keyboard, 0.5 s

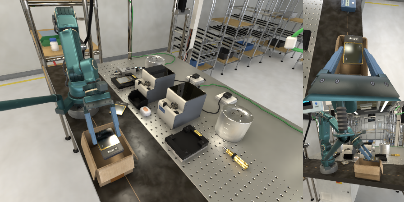R -112 435 379, 30 76 -57, -87 -3 -50, 66. Camera 578, 5 60 80, 100 -8 0

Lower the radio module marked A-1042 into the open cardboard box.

> f69 s1 i9 q2 j5 x10
